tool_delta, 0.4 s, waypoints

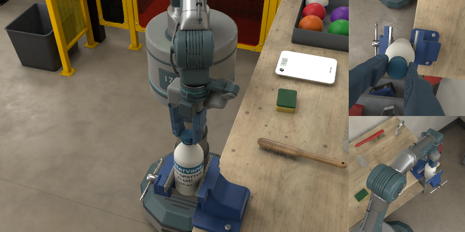R 28 717 710, 1 100 -1, 87 -1 -49, 34. Camera 980, -2 67 74, 100 3 0

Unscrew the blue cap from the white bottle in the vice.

R513492507501501397466
